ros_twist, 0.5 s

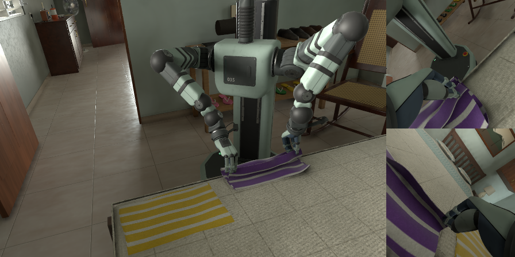R 474 100 48, 16 18 -97, 69 69 24, 0, tips 13 37 103, 18 42 106, 3 41 107, -11 39 102. L 268 280 46, 7 27 -96, 71 66 23, 0, tips 13 -33 106, 18 -44 106, 3 -42 106, -11 -39 102. Camera 1214 375 636, -77 -44 -47, -47 88 -7

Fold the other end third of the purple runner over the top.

right_twist: {linear: {x: 0.000, y: 0.000, z: 0.000}, angular: {x: 0.00, y: 0.00, z: 0.00}}
right_gripper: {position: 0.000}
right_thumb: {thumb_x: 0.000, thumb_y: 0.000, thumb_z: 0.000}
right_index: {index_x: 0.000, index_y: 0.000, index_z: 0.000}
right_middle: {middle_x: 0.000, middle_y: 0.000, middle_z: 0.000}
right_ring: {ring_x: 0.000, ring_y: 0.000, ring_z: 0.000}
left_twist: {linear: {x: 0.001, y: -0.001, z: 0.000}, angular: {x: 0.00, y: 0.00, z: 0.00}}
left_gripper: {position: 0.000}
left_thumb: {thumb_x: 0.000, thumb_y: 0.000, thumb_z: 0.000}
left_index: {index_x: 0.000, index_y: 0.000, index_z: 0.000}
left_middle: {middle_x: 0.000, middle_y: 0.000, middle_z: 0.000}
left_ring: {ring_x: 0.000, ring_y: 0.000, ring_z: 0.000}
